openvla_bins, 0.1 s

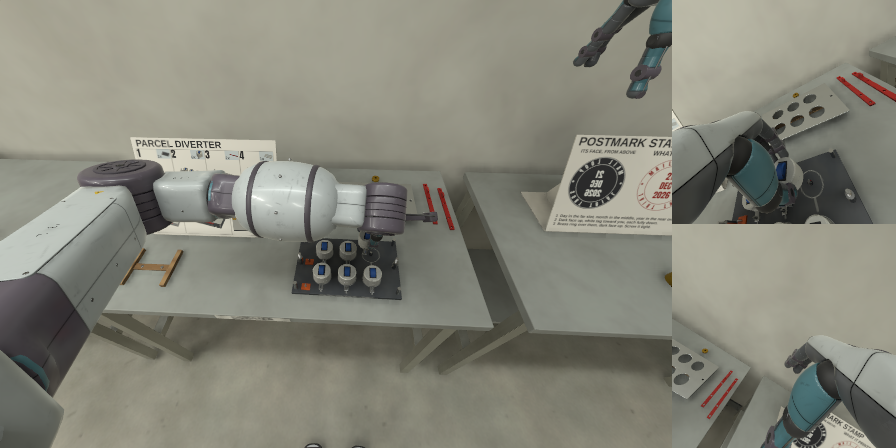R 492 -276 454, 0 64 77, 4 -77 64, 119, tips 21 -14 152, 30 130 154, 6 130 155. L 90 29 688, 2 65 76, 15 75 -64, 41, tips 21 -28 153, 29 -90 154, 5 -89 154. Base. Head 3 50. Camera 661, 0 -64 -77

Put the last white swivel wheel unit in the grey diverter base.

128 128 128 128 128 128 255 128 128 128 128 128 128 128 128 128 131 134 135 129 122 122 55 128 128 128 128 128 128 128 128 128 128 128 128 128 128
